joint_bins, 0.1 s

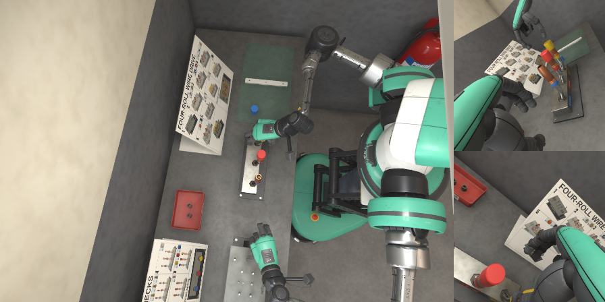R joints 96 32 -82 117 56 -94 81, 466 -20 237, 2 -2 -100, 100 0 2, 56, tips 15 11 124, 24 82 125, 6 82 125, -10 40 66, -22 39 59. L joints -50 85 51 106 145 -61 -76, 419 305 208, 15 -38 -91, -31 86 -41, 40, tips 15 -19 124, 24 -74 126, 6 -74 125, -10 -40 66, -22 -39 60. Torso joints 279. Base. Camera 493 336 1281, 8 -28 -96, -99 -13 -5

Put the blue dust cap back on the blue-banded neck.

126 141 130 134 129 132 121 149 128 128 128 128 128 128 128 128 128 128 128 128 128 128 128 128 128 128 128 128 128 128 107 128 128 128 128 128 128 128 128 128 128 128 128 128 128 128 128 128 128 128
